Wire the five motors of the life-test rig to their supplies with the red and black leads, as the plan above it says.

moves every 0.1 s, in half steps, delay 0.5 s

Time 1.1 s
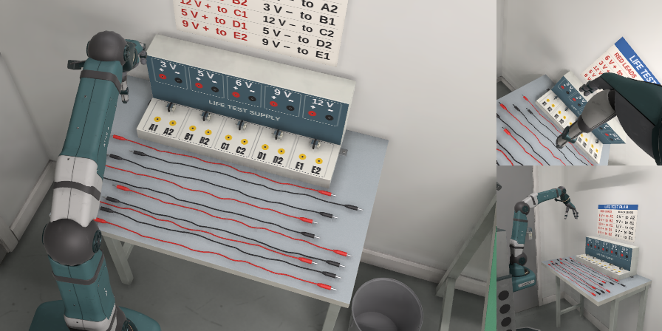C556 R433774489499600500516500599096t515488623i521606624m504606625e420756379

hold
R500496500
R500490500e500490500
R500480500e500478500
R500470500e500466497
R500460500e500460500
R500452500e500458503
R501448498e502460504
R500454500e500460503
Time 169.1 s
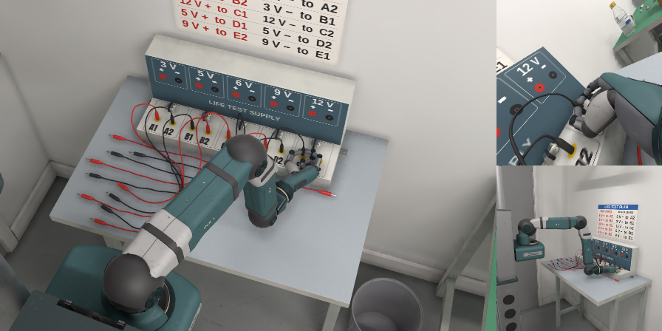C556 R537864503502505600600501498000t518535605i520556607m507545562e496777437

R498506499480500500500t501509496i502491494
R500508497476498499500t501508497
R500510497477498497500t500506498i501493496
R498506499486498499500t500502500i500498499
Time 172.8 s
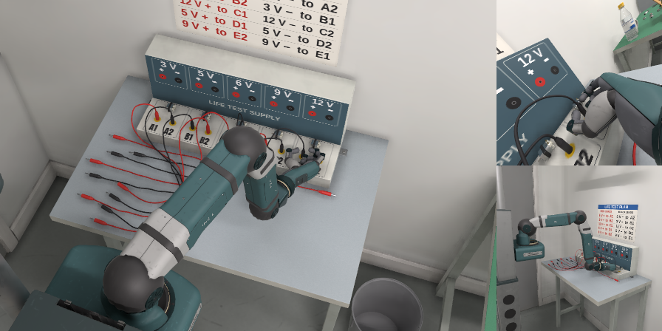C556 R538863504501522597600500499013t517527606i517567608m507544574e496769436

R500500500i501495500
R500504500i501495500
Rt500501500i501495500
Rt500502500i500495500
Rt500503500i500495500
Rt500503500i500495500
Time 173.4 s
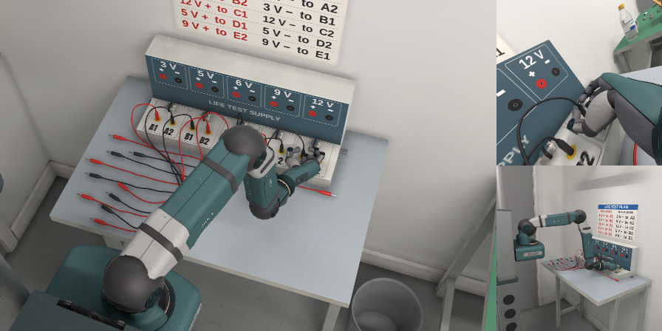C556 R538862503501523597600500499008t517531606i518563608m507544574e496768436

Rt500503500i501495499
R500504500t500503500i500499499
R500506500t501504497i501494496m500500499
R502512501t501511494i502489493m500500497
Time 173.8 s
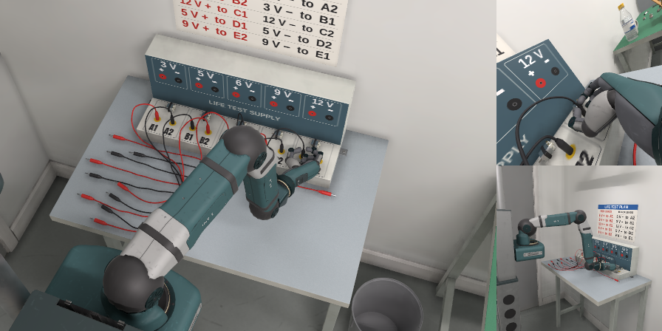C556 R538863503501522597600500499003t517533606i519557608m507544574e496768436

R502516501t502516490i504483489
R500520500t501517490i503484489m500500497
R498522499t501517490i503484489m500500497
R500524497m500500497
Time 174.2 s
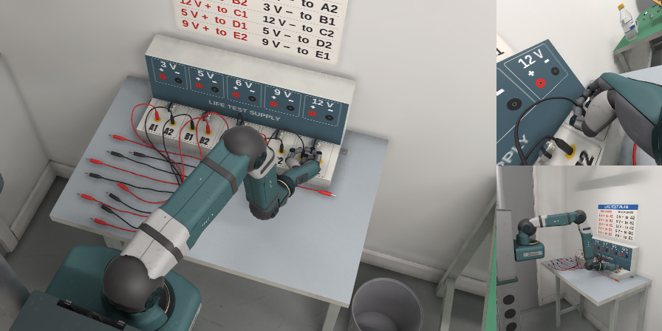C556 R538863503501522597600500499000t517536607i519554608m507544574e496768436

hold
R500520497t499511495i502491494m499500500
R498518499499500502500t498500499i500504499m500499503
R498514499t497493502i498513501m500500505
